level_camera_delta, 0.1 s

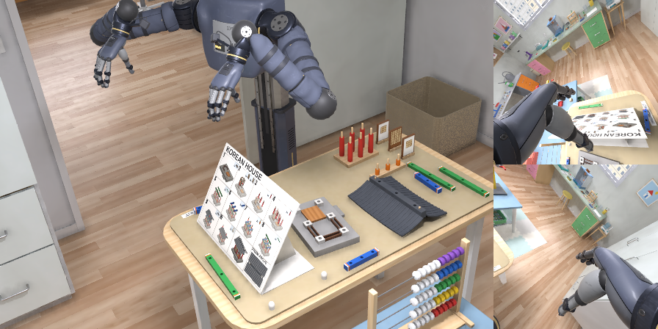R -502 789 1802, 0 100 0, -63 1 -78, 96, tips 15 -12 123, 21 106 124, 4 106 125, -13 107 122, -28 104 102. L -137 796 1536, 0 100 0, 63 -1 78, 96, tips 15 12 123, 21 -106 124, 4 -106 125, -13 -107 122, -28 -104 102. Base. Camera 1263, -5 55 84, 100 9 0

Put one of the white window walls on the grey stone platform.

R503498503500500500500 L503498503500500500500 B501500504
